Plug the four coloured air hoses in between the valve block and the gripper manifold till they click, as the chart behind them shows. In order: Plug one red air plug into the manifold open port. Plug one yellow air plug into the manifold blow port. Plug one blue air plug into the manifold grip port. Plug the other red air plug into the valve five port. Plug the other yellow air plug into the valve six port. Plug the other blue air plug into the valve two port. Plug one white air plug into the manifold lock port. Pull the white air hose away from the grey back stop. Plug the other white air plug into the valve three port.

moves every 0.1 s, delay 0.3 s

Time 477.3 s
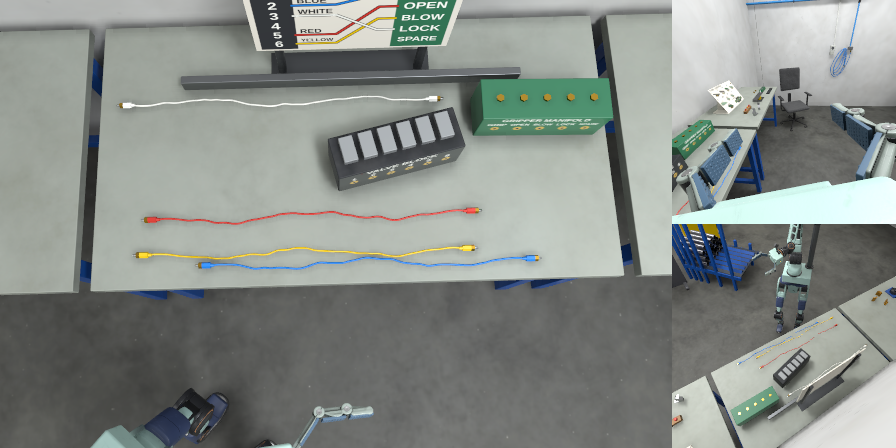C578 R513715208598516512516477404138e390670140

hold
B501499502
B505496506
B510491513
B514487520
B519483526
B523479532
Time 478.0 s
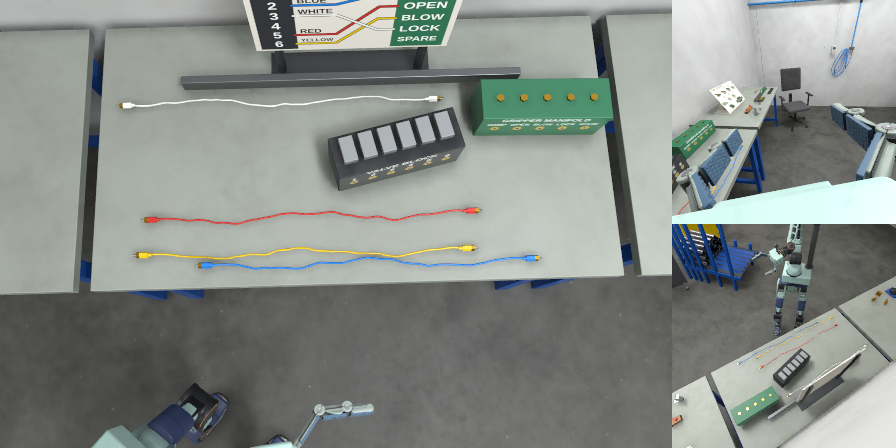C578 R514715210598516514517477404138e391670140

B528476537
B531473543
B535471547
B537469550
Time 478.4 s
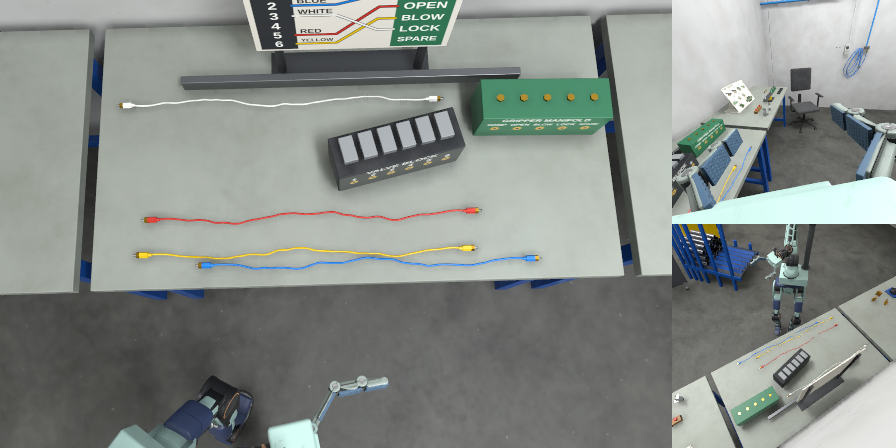C578 R522715221596516522525477406138e403670141

B539467552
B541465556
B542465556
B543464557
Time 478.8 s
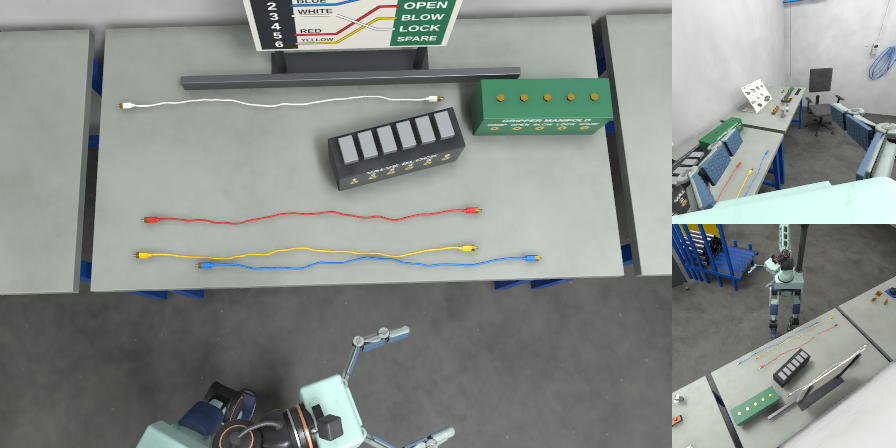C578 R532715241592516535538477411138e425670145

B542465557
B541465556
B541466555
B540467553
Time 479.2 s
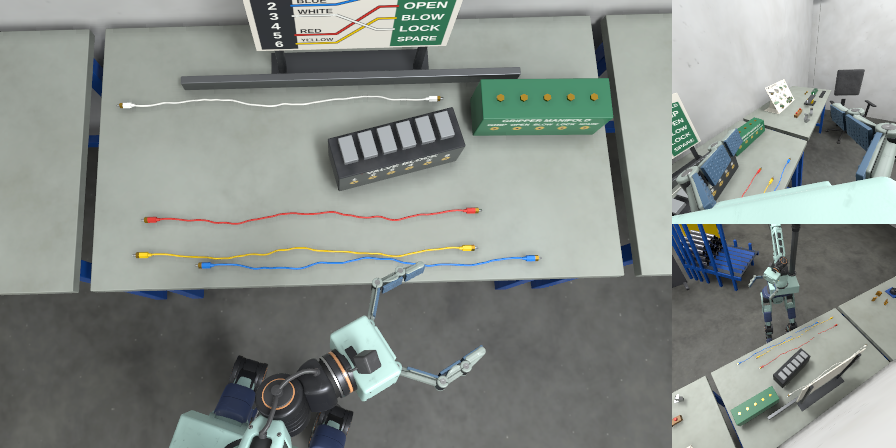C578 R541715267585516550553477418138e452670154

B537469549
B534471546
B530474542
B526477536
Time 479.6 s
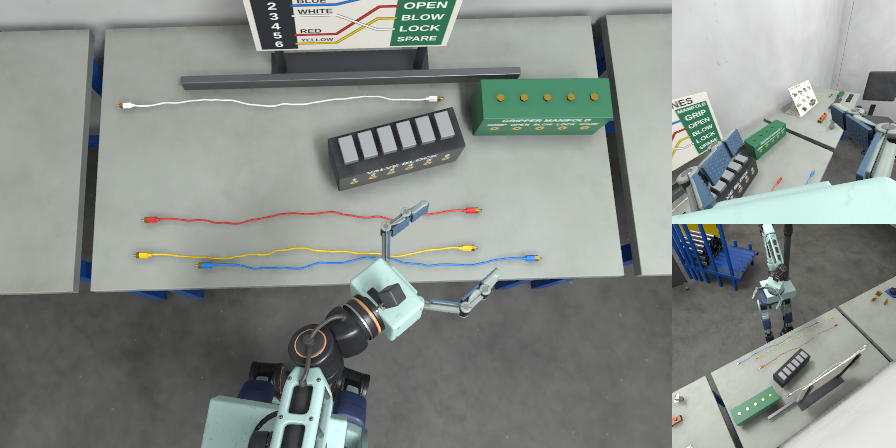C578 R545715292576516564565477428138e475670166

B522480530
B518484526
B513488519
B509492512
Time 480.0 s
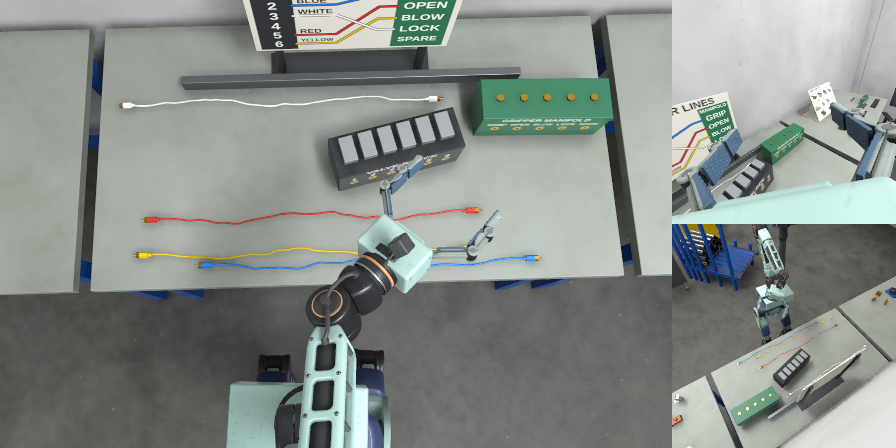C578 R545715311567516572574477436138e492670179

B504496505
hold
hold
hold
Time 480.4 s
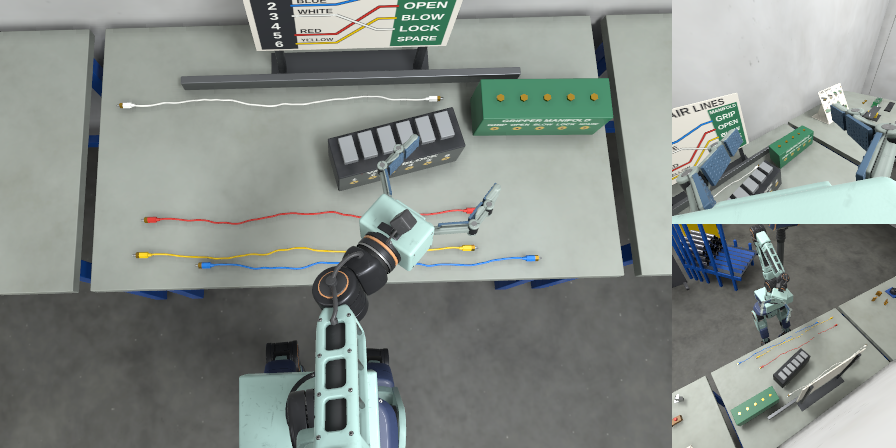C578 R544715319564516576577477440138e499670185

hold
hold
hold
hold
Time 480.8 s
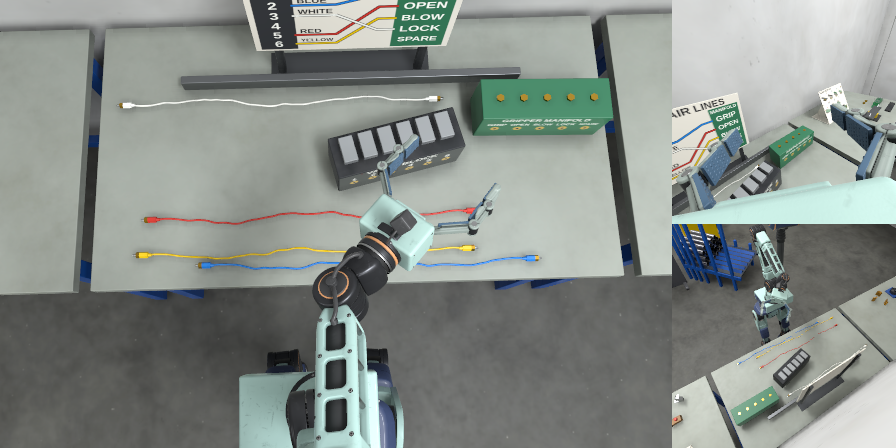C578 R544715319564516576577477440138e499670185

Re507501500
Re513502499
Re514502500
R502505501500502501460
R505515503500504503460
R508529505500507506460
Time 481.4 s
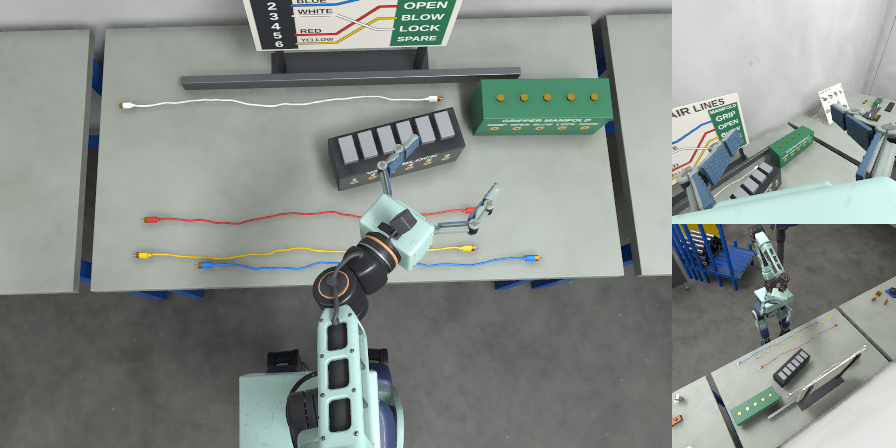C578 R544715319563516576577477440138e502670185

R512541507500511508460
R514547507500513509460
R514550507500514509460e490490561
R513550505500513509460e488494561
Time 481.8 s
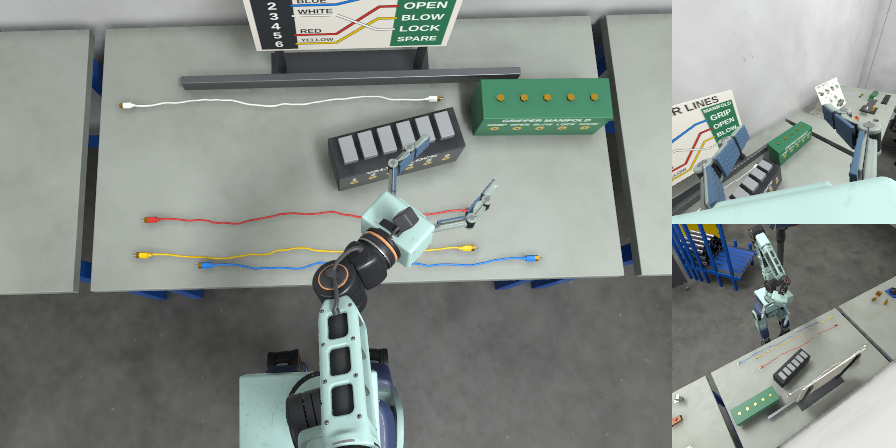C578 R546721320567519572574480436114e503668192

R513549504500513509466
R513550504499513509500
R513551504499513508500
R513550503499513508500
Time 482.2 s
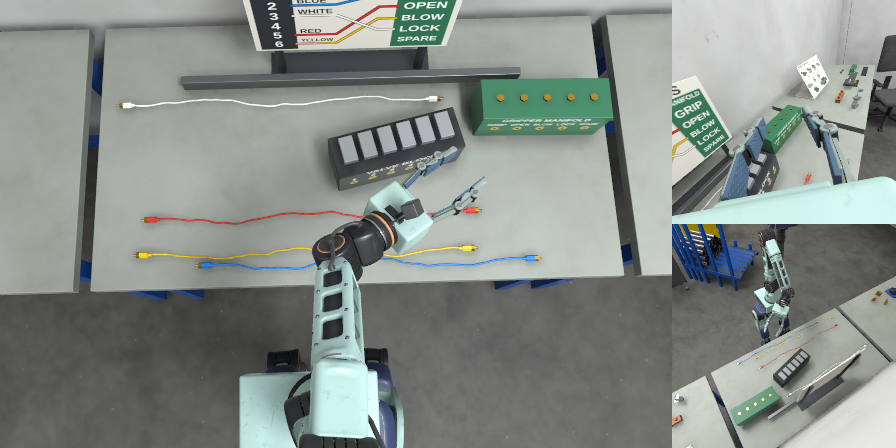C578 R552742323577528558562490422056e497663218

R513550503499513508500
R512549503499513508500
R512549503499513509500
R513549503499513509500
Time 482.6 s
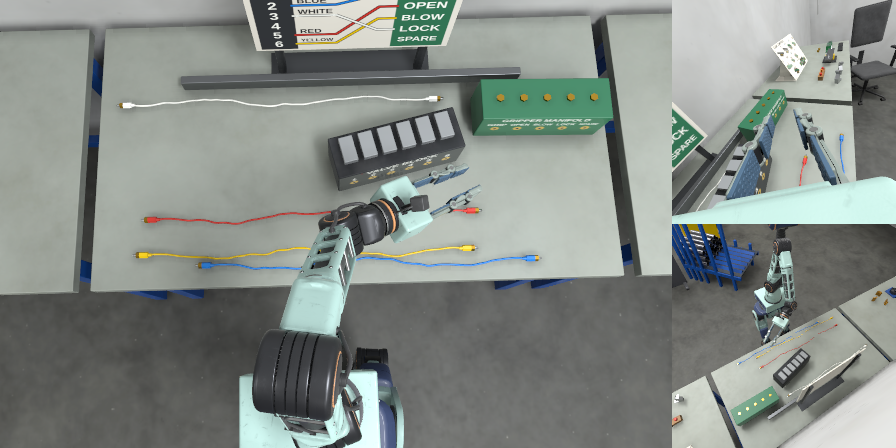C578 R558764324583538541546496411036e487667245

R513549503499513509500
R513549503499513509500
R513549503499512509500
R511546503499511507500
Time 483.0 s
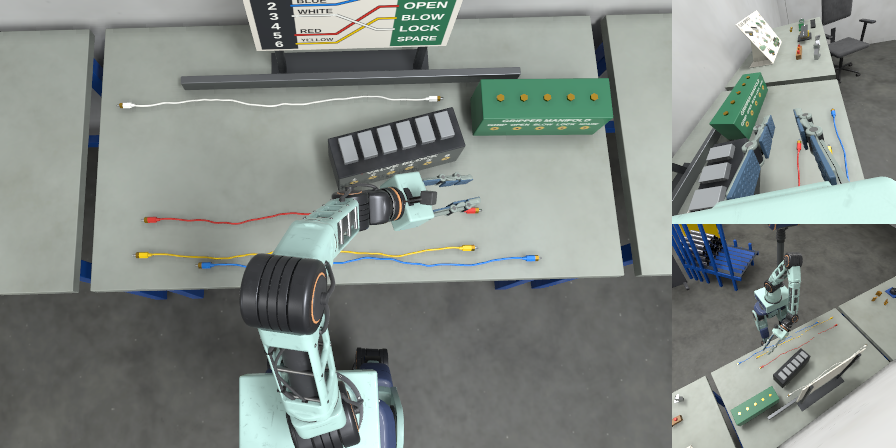C578 R564786326584549523527499404036e482678268

R508542502500508506500
R505533502500505504500
R502522501500502502500
R500513500
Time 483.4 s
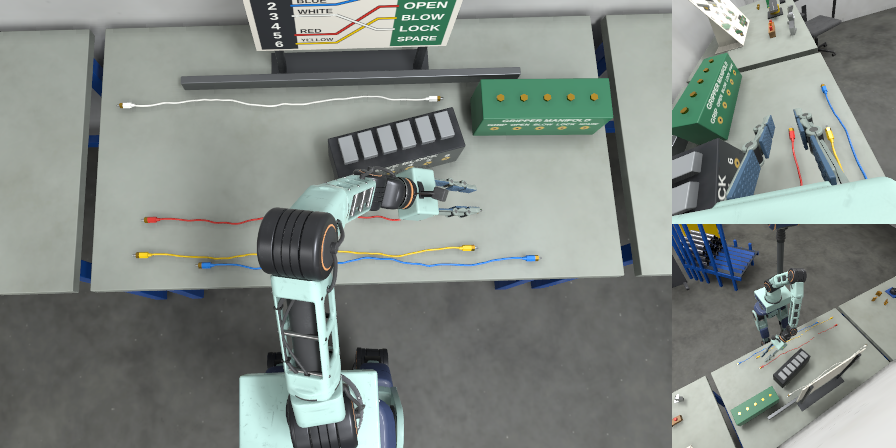C578 R569807327581558506508499400036e486691285

hold
hold
hold
hold
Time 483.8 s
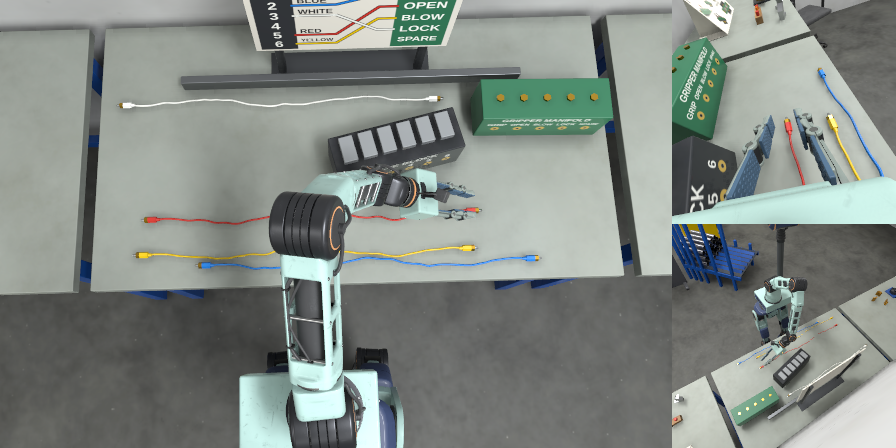C578 R571818328579561502503500400036e488699291

R503506500500500500496
R506514501500500500488
R508522502
R508525502
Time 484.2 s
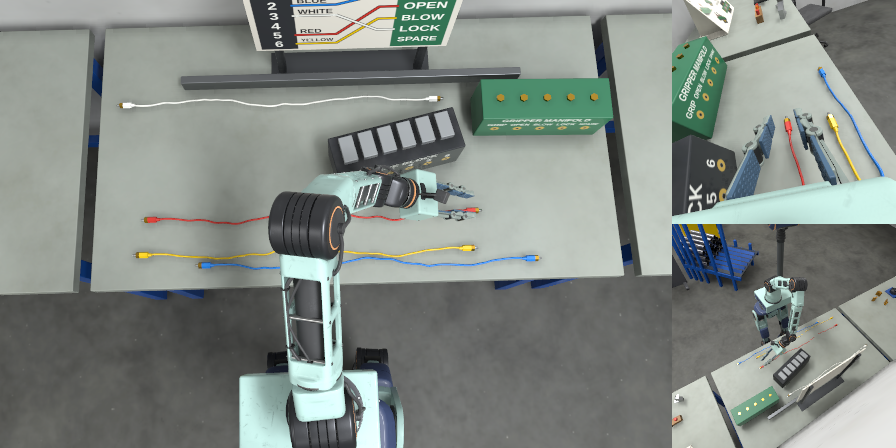C578 R571818327579561502503500400036e488699291

R507524500
R505519500
R502512500
R501507500
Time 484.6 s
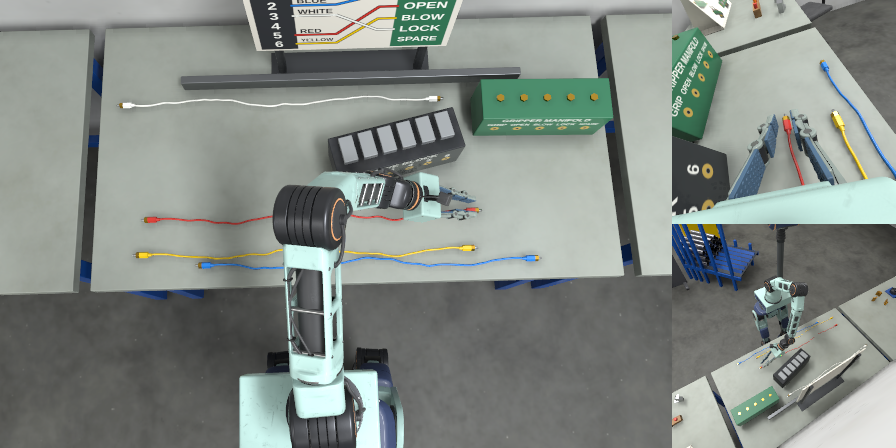C578 R574826328579561502503500400024e489706296

hold
hold
hold
R500500500500500500476
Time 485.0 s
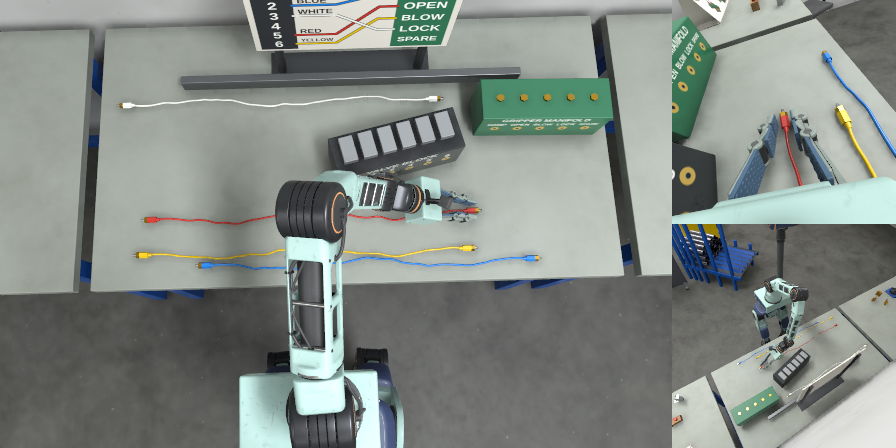C578 R575832328579561502503500400024e489712299

hold
hold
hold
hold
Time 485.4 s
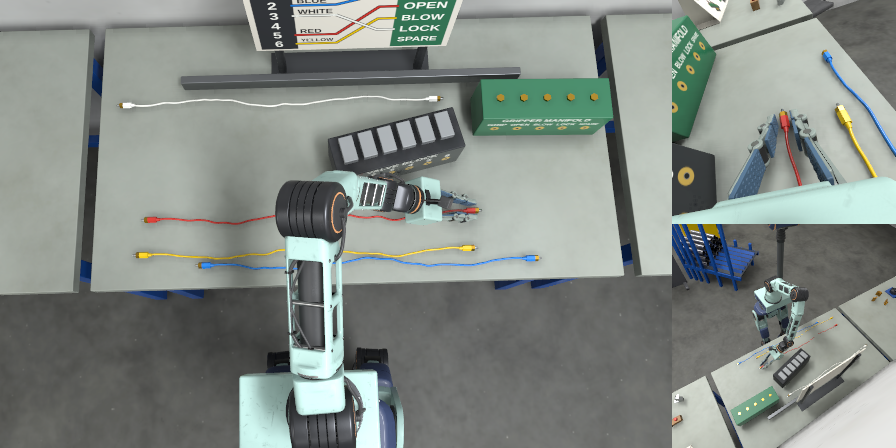C578 R575832328579561502503500400020e489712299

hold
hold
hold
R501489501500498500500
